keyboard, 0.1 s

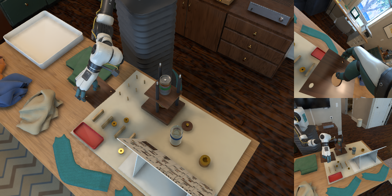R -297 942 672, -15 99 7, -66 -5 -75, 54, tips 16 13 125, 24 81 126, 6 81 125, -11 42 56, -22 42 51. Base. Camera 1199, -3 83 56, 100 3 0

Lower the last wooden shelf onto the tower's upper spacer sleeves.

> d21 r11 s2 k1 l1 x15
